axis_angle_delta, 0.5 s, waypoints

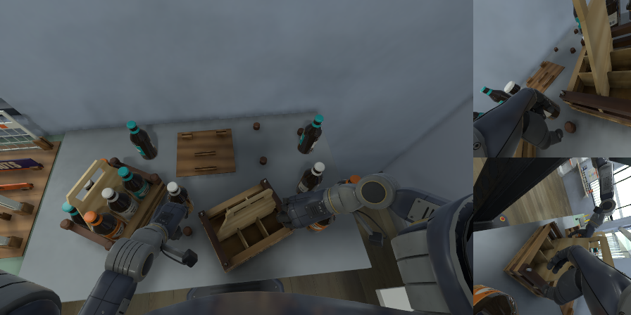R 268 -179 147, 40 11 -91, -36 93 -5, 30, tips 15 24 125, 24 69 125, 6 69 125, -10 40 66, -22 39 60. L 276 133 95, 3 -1 -100, -95 32 -3, 23, tips 15 -21 124, 15 -73 125, 6 -44 74, -10 -41 66, -21 -39 60. Base. Head -6 60. Camera 97 -8 773, 49 -5 -87, -10 -99 0

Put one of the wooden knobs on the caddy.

right position: 0.0 0.0 0.0; gripper: 3.0; thumb: 0.0 0.0 0.0; index: 0.0 -0.1 0.0; middle: 0.0 0.0 0.0; ring: 0.0 0.0 -0.1; little: 0.0 0.0 0.0
left position: 0.0 -0.2 -7.5; gripper: 2.2; thumb: 0.0 0.0 0.0; index: 0.0 0.0 0.0; middle: 0.0 0.0 0.0; ring: -0.1 0.0 0.0; little: 0.0 0.0 0.0
base: 0.0 0.0 0.0
head: -0.1 0.0
